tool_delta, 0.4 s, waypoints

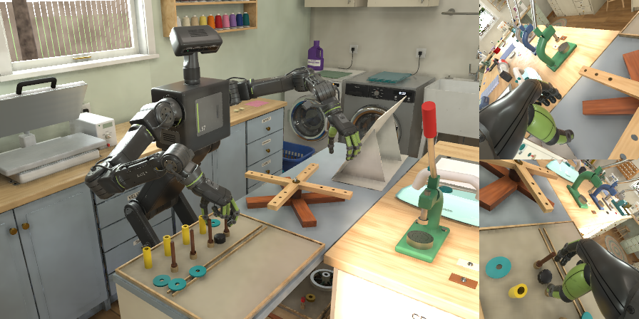R -69 587 1031, 0 100 0, 100 0 -3, 45, tips 15 17 125, 24 77 125, 6 77 125, -10 41 66, -21 39 60. L 340 508 1346, 0 100 0, -57 0 82, 65, tips 15 -7 125, 21 -86 125, 4 -86 126, -12 -87 122, -27 -89 109. Base. Camera 663, -1 36 93, 100 2 0

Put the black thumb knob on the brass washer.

R500500551500500500501t500500500i500501500m500499500r500500500l501500499 L500500500500500500501t500500500i500500500m500499499r500500500l499500500 B500500500
